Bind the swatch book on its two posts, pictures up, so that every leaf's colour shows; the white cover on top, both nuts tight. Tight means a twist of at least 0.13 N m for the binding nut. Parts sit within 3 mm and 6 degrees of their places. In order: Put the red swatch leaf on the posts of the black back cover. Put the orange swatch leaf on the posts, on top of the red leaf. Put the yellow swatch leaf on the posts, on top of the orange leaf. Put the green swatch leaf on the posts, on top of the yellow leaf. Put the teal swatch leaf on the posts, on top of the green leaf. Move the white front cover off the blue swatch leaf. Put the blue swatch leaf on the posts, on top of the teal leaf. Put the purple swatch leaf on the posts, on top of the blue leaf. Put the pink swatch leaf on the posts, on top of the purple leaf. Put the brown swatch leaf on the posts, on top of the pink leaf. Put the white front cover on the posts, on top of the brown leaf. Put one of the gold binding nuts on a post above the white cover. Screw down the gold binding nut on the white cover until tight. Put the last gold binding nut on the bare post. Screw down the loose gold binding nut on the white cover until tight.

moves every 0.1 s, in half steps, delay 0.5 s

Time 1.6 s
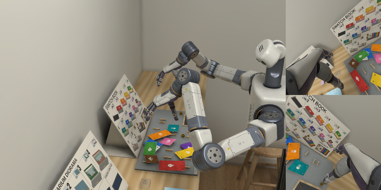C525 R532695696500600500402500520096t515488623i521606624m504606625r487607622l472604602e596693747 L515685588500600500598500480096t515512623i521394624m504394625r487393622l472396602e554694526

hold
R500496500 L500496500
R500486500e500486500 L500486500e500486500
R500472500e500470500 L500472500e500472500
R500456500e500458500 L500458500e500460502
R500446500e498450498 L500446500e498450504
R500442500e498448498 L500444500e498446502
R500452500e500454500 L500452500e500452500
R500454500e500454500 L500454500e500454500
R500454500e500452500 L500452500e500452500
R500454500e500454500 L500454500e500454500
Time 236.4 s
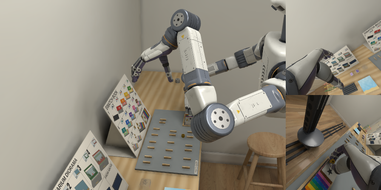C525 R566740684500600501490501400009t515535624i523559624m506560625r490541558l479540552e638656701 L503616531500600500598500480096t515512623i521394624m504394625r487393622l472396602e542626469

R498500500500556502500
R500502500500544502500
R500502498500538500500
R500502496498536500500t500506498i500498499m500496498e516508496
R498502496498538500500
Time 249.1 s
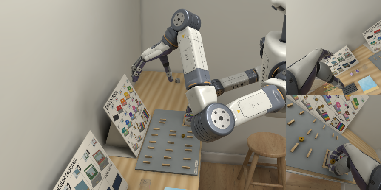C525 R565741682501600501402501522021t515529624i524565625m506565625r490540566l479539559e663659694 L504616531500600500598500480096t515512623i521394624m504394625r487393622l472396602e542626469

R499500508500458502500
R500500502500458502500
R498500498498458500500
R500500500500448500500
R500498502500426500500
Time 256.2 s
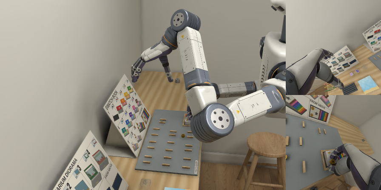C525 R565741683501600501424500565021t515529624i524565625m506565625r490540565l479539560e665680677 L503616531500600500598500480096t515512623i521394624m504394625r487393622l472396602e542626469

R500498502498442500500
R501498506498450500500
R499498510500456502500
R499498506500460502500
R498498504500460500500
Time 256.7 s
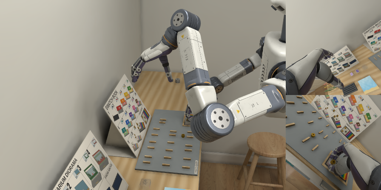C525 R565741682501600501400501493021t515529624i524565625m506565625r490540566l479539560e658650701 L503616531500600500598500480096t515512623i521394624m504394625r487393622l472396602e542626469

R500498500500460500500
R498498500500452500500
R500500500500430500500
R498500502498408500500
R500500502498390500500
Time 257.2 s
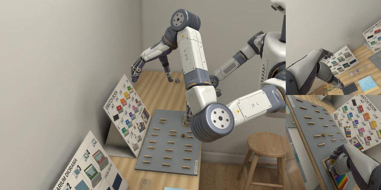C525 R566740684500600501410501456021t515529624i524565625m506565625r490540566l479539560e650642705 L503616531500600500598500480096t515512623i521394624m504394625r487393622l472396602e542626469

R498500502500384500500
R498500502500378500500
R498500502500376498500
R498500502502376498500
R498500502502378498500t500503500i500496500m500497500
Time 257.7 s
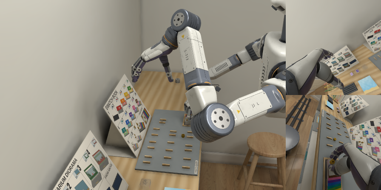C525 R566740684500600500454500411021t515529624i524565625m506565625r490540566l479539560e644653702 L503616531500600500598500480096t515512623i521394624m504394625r487393622l472396602e542626469

R498500502502416498500t500504500i500495500m500495500
R500500502502460498500t500504500i500495500
Rt500504500i500495500m500495500
R502500502502502500500t500501500m500496500
R500502500502536500500t500503499i499498499m500499499l500500499e519492510
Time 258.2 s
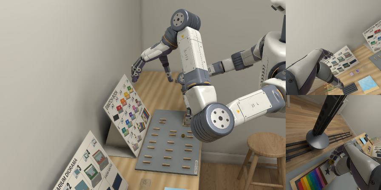C525 R565740684499600499553500415020t515529624i524564625m506565625r490540566l479539560e623663696 L503616531500600500598500480096t515512623i521394624m504394625r487393622l472396602e542626469

R502504500500582500500t501507497i499497498m500498498r500501498l500500498
R502502500500612500500t502511497i499496498m500497498r500500497l500500497
R504500500500622500500
R504500498500624500500r500500497l501501497
R502500498500624500500m500496499r500500497e592446525
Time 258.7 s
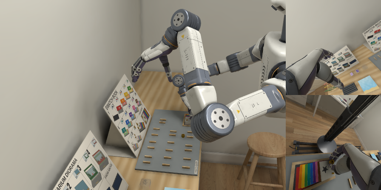C525 R565740684499600500561500421012t515532624i524559626m506559625r490540566l479539560e621663695 L503616531500600500598500480096t515512623i521394624m504394625r487393622l472396602e542626469

R502502498500622502500l501501498
R500502498500616502500r500500497l500500498
R500502498500598502500e534436519
R500502498500570502500i499495498r499501497l500500498
R500502498500550502500
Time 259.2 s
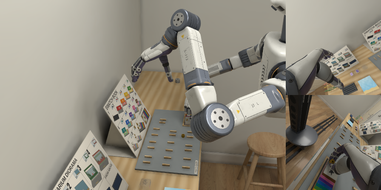C525 R565740684500600501467501406010t514534624i524559625m506559625r491540561l479540555e641656701 L503616531500600500598500480096t515512623i521394624m504394625r487393622l472396602e542626469

R500502498500542502500
R502502498500540500500i499496499r500501499l500501499
R500502496498538500500e516506496
R501502494498542500500e534532485
R501502494498552500500m499496498r500501499l500501499
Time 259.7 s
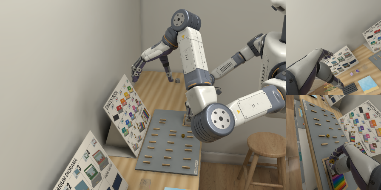C525 R565741683500600501412501452009t515534624i524558625m507559625r490541558l479540553e649643705 L503616531500600500598500480096t515512623i521394624m504394625r487393622l472396602e542626469

R500502496500560500500
R498502498502562500500
R498504500502572500500
R498504500500594500500
R500504502500616500500
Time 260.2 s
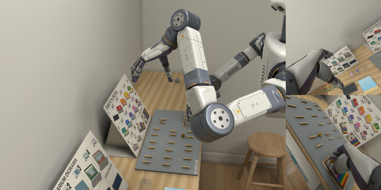C525 R565740683500600500401500486009t514534624i524558625m506559625r490542557l478542552e655646703 L503616531500600500598500480096t515512623i521394624m504394625r487393622l472396602e542626469

R498502500500626500500
R498502500500626498500
R498502500500624498500e417610374
R498502502500624498500
R498502502500624498500
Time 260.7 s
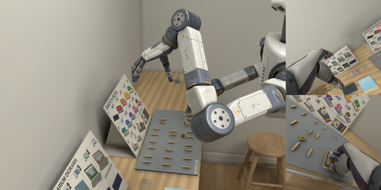C525 R565741683500600500415500553009t514534624i524558625m506559624r490542556l478542551e666673684 L504616531500600500598500480096t515512623i521394624m504394625r487393622l472396602e542626469

R498502500500624498500
R498502500500624496500e367526421
R498502500498604496500
R500502500498560498500
hold
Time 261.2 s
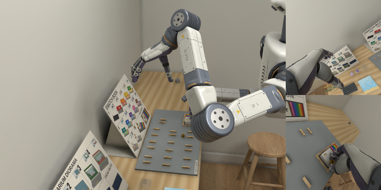C525 R564741684499600500504500600009t515534624i524558625m506558624r490542556l478542551e648699653 L503616531500600500598500480096t515512623i521394624m504394625r487393622l472396602e542626469

hold
hold
Rt502508497i499497499m500497499r500501500
Rt501503499i500499500m500499500
Rt500499500i500501500m500501500r500499500
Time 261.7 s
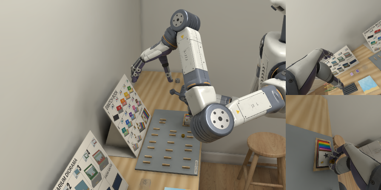C525 R564741684499600500566500575009t514534624i524558625m506559624r490542556l478542551e627703641 L503616531500600500598500480096t515512623i521394624m504394625r487393622l472396602e542626469

Rt500497500i500503500m500503500r500499500
Rt500496500i500504500m500504500
hold
Ri500503500m500502500r500500501l500499501
Ri500503500m500502500r500498503
R500500498500496500500r500499506l501498505
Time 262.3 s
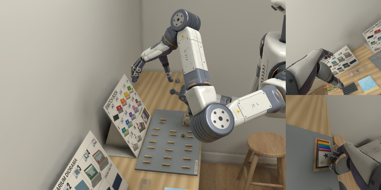C525 R564741684500600500566500575011t514533624i524559625m506559625r490542556l478542551e627703641 L503616531500600500598500480096t515512623i521394624m504394625r487393622l472396602e542626469

R500498500500458500500m501502501r500499504l500499503
R500498500500414500500r500500503l501498506e588494548
R502498498500384500500r500500502
R502498498500378500500l501499504
R502498496500376500500r500500502e622444594
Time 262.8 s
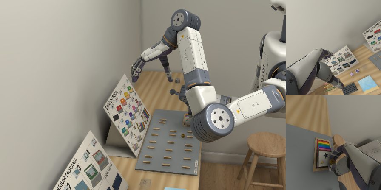C525 R564741684500600500565500576020t514529624i524564625m506564625r490540559l478541553e627703641 L503616531500600500598500480096t515512623i521394624m504394625r487393622l472396602e542626469

R502500496500374500500r500500502
R502500496498376502500e597400622
R500500498498376502500r500500502
R500498500498378502500
R500498498498378502500e497340638
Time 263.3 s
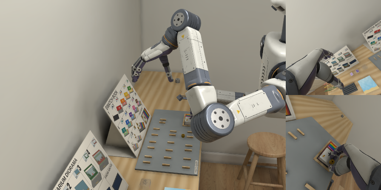C525 R565740684501600501484500599021t514529624i524565625m507565625r490540563l479539559e652697657 L503616531500600500598500480096t515512623i521394624m504394625r487393622l472396602e542626469

R500498500498396502500
R500498502498420502500
R498498502498436502500
R500498502498440500500
R499498506498448500500
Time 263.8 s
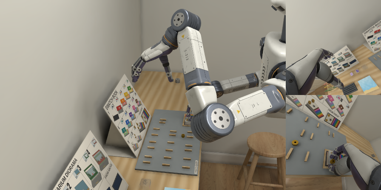C525 R565741682501600501406501535021t515529624i524565625m507565625r491540566l479539560e666668688 L504616531500600500598500480096t515512623i521394624m504394625r487393622l472396602e542626469

R501496508500456502500
R499498506500460502500
R500498504500458500500
R498500500498458500500
R498500498498456500500
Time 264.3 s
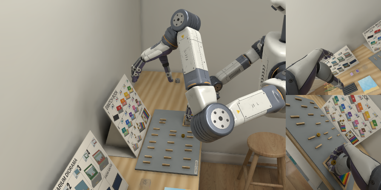C525 R566741682501600501403501477021t514529624i524565625m507565625r491540566l479539560e652644704 L503616531500600500598500480096t515512623i521394624m504394625r487393622l472396602e542626469

R500500500500440500500
R500500502500416500500
R498500502500394500500
R498500502498384500500
R498500502500378500500
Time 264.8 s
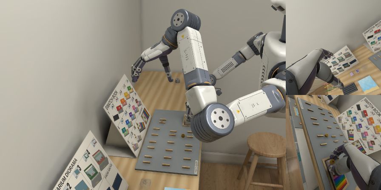C525 R566741683500600500416500445021t514529624i524565625m507565625r491540566l479539560e649644705 L503616531500600500598500480096t515512623i521394624m504394625r487393622l472396602e542626469

R498500502500376500500
R498500502502376498500
R498500504502376498500
R498500504502402498500t501503501i500496501m500495500
R498500504502446498500
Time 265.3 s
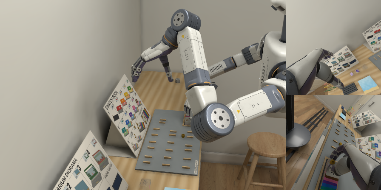C525 R566741684499600500486500401021t514529624i524565625m507565625r491540566l479539560e637658700 L503616531500600500598500480096t515512623i521394624m504394625r487393622l472396602e542626469

R502500502t500504500i500495500m500494500
R502500502502496498500t500505500i500494500m500495500
Rt500502499i500497499m500499499
Rt501506498i499497498m500498498r500500499l500500499
Rt502510497i499496498m499496497r500500497l500500497
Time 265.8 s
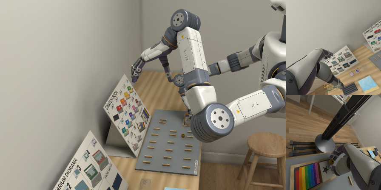C525 R565741684499600499566500425016t515531625i524562626m507562626r491540566l479539560e620663695 L503616531500600500598500480096t515512623i521394624m504394625r487393622l472396602e542626469

Rt501508498i499497499l501500497
R502500500500526500500m500496499r500500497
R502500498500570500500r499500497l501501497e543490516
R504502498500606500500i499496499
R504500498500620500500t502508498r500500497
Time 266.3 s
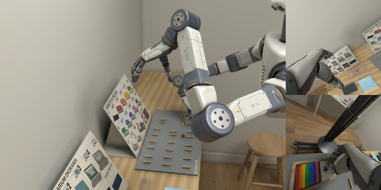C525 R565741684500600500567500426011t515533624i524559625m506560625r491540565l479539558e619663695 L503616531500600500598500480096t515512623i521394624m504394625r487393622l472396602e542626469

R504500500500622502500t502509497m499496498r500501497l500500498
R502500500500624502500t502511497i499496499m499495498l500500498
R502500498500622502500r500501497e584438524
R500500498500618502500i499495498l500501498
R500500498500606502500r500501498e540428522
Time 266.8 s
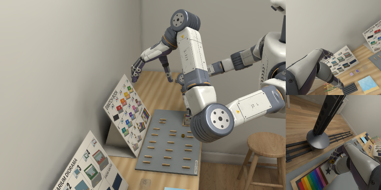C525 R565741684500600500514500401010t515533624i524558625m507559625r490540560l479540554e631661698 L503616531500600500598500480096t515512623i521394624m504394625r487393622l472396602e542626469

R500500498498578502500
R500500500500554502500
R500500500500542500500t501507498i499496499m500496498r499502499l500501500
R500500498500538500500t501506498i499497499
R500500498500538500500e510498499
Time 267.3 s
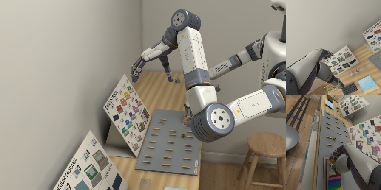C525 R566741684500600501425501434009t515534624i524558625m506559625r490541557l479541551e648647704 L503616531500600500598500480096t515512623i521394624m504394625r487393622l472396602e542626469

R500500496498540502500m500497499
R500500496498546502500e540538482
R498500496500554500500
R500502500502560500500t501509498i499496499m500496498
R498502502502562500500t502510497m500495498
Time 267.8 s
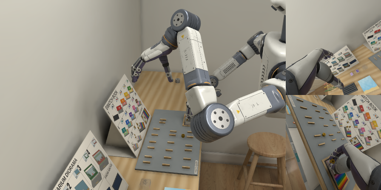C525 R566741683501600501405501468010t515534624i524558625m506559625r490543556l478542551e650641705 L503616531500600500598500480096t515512623i521394624m504394625r487393622l472396602e542626469

R498502500500580500500
R498500500500604500500
R500500500500620500500e508654366
R498500500500624498500
R498502500500624498500
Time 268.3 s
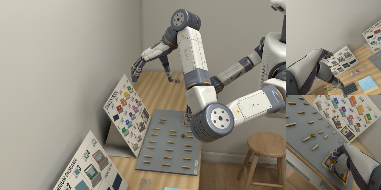C525 R565741683500600500401500511009t514534624i523558625m506559625r490543556l478542551e661655698 L503616531500600500598500480096t515512623i521394624m504394625r487393622l472396602e542626469

R496502500500626498500e407606379
R498500500500626498500
R498500500500624498500e374564392
R498502500500624496500
R498502500498620496500e370520430
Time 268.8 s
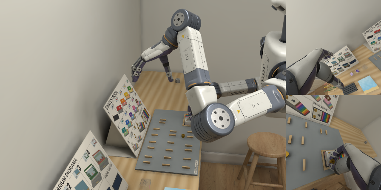C525 R565741683499600499451500587009t515534624i523558625m506559625r490543556l478542551e661689668 L503616531500600500598500480096t515512623i521394624m504394625r487393622l472396602e542626469

R498500500498586496500
R498500498500542498500
Rt500509498m501498499
Rt500507498i500497499
hold
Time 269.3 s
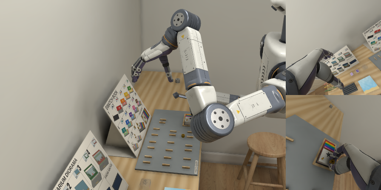C525 R564741684499600500552500586009t515534624i523558625m506558625r490543556l478542551e633703644 L503616531500600500598500480096t515512623i521394624m504394625r487393622l472396602e542626469

hold
Rt500505498i499497499m500498499
Rt500502500i499499500m500499500
Rt500499500i500501500m500501500
Rt500497500i500503500m500503500
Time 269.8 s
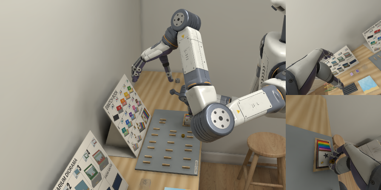C525 R564741684500600500566500575009t515534624i524558625m507559625r490543556l478542551e627703642 L503616531500600500598500480096t515512623i521394624m504394625r487393622l472396602e542626469

Rt500495500i500505500m500505500
Ri500504500
Rt500498500i500503500m500502500r500500501
Ri500502500m500501500r500499502l500500503
R500500500500496500500r500498506l500499504
R500500500500462500500r500499504l501498506
R500498500500418500500r500498506l501499503
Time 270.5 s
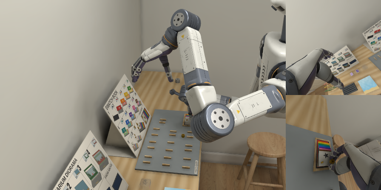C525 R564741684500600500566500575018t514530624i524562626m507563625r490543556l478542551e627703642 L503616531500600500598500480096t515512623i521394624m504394625r487393622l472396602e542626469

R502498500500388500500r500499505l500500502e616482565
R504498498500376500500r500498503l500500502
R504500498498376500500r500500502e624446596
R502500496498376500500
R500500498498376502500e595404619
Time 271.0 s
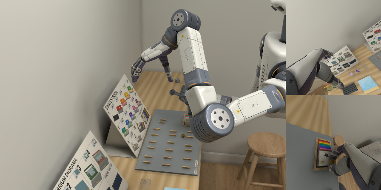C525 R564741684500600500554500584021t515529624i524565626m507565625r490542561l478540556e634702645 L503616531500600500598500480096t515512623i521394624m504394625r487393622l472396602e542626469

R500500498498376502500r500500501l501499501
R502500498498376502500e541358638
R500500496498378502500
R500498500498396502500
R500498502498420502500
